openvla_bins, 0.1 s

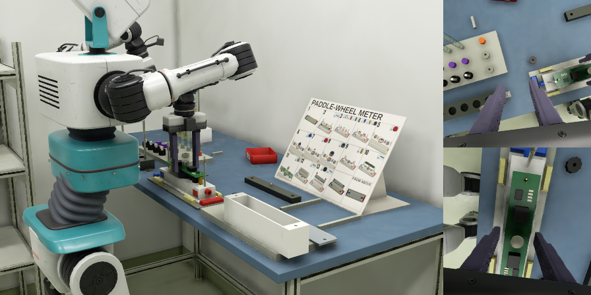R -114 59 1704, 1 97 24, 85 -13 50, 62. L -219 -149 1851, 31 88 36, 40 22 -89, 44. Base. Camera 550, -1 -97 -24

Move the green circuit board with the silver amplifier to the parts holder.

128 128 128 128 128 128 73 128 128 128 128 128 128 87 128 128 128
